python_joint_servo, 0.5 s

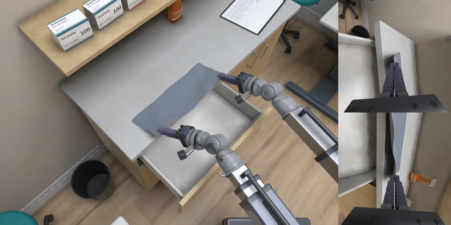R joints -32 141 142 22 -32 64, 778 337 950, 62 62 -49, 34 35 87, 2. L joints 32 18 27 -42 -41 -48, 526 590 950, 41 77 -49, 35 36 86, 2. Torso joints 577. Camera 130 550 1865, 46 1 -89, 0 -100 -1
right.servo_j([-0.553, 0.141, 0.142, 0.393, -0.557, 1.113])
right.gripper.move(0.002)
left.servo_j([0.556, 0.018, 0.027, -0.734, -0.718, -0.839])
left.gripper.move(0.002)
torso.move(0.577)

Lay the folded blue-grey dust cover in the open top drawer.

right.servo_j([-0.553, 0.140, 0.141, 0.402, -0.548, 1.105])
right.gripper.move(0.000)
left.servo_j([0.555, 0.018, 0.027, -0.748, -0.711, -0.830])
left.gripper.move(0.000)
torso.move(0.635)
